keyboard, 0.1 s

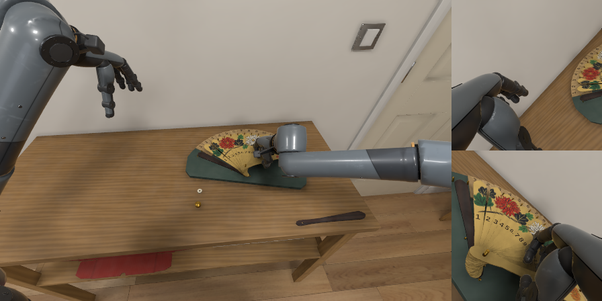R 131 535 478, 0 100 0, -20 0 98, 7, tips 17 30 108, 25 63 109, 6 44 75, -13 40 67. L -248 250 425, 0 100 0, -14 0 -99, 96, tips 17 13 122, 29 -106 123, 6 -107 125, -18 -107 121. Base. Head 8 45. Camera 595, 0 71 70, 100 0 0

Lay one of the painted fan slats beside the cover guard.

R> f2 x1
